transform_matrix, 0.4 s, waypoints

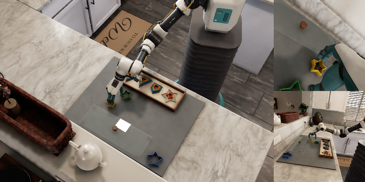R 533 -536 76, 0 1 -100, 89 -46 -1, 72, tips 15 4 124, 23 90 125, 6 90 125, -10 40 66, -21 39 60. Base. Camera 1430 -257 1642, -52 -9 -85, -18 98 1
matrix: 0.460 0.888 -0.004 0.533 0.888 -0.460 0.008 -0.536 0.005 -0.007 -1.000 0.076; gripper: 0.072; thumb: 0.015 0.004 0.124; index: 0.023 0.090 0.125; middle: 0.006 0.090 0.125; ring: -0.010 0.040 0.066; little: -0.021 0.039 0.060
base: 0.000 0.000 0.000

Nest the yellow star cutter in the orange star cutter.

matrix: 0.462 0.887 -0.002 0.557 0.887 -0.462 -0.002 -0.572 -0.003 -0.001 -1.000 0.055; index: 0.024 0.091 0.125
base: 0.000 0.000 0.001
